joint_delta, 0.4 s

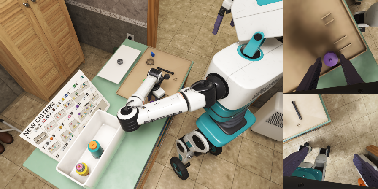R joints 122 48 -84 115 123 -107 73, 335 -191 1179, 0 0 -100, 0 -100 0, 128. L joints 61 75 -84 133 -109 80 -23, 301 294 856, -1 0 -100, -99 -14 1, 51. Torso joints 397. Base. Camera -174 673 1849, 47 -29 -83, -54 -84 0

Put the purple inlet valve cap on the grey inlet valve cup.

L480491488487474480500460 B500500500
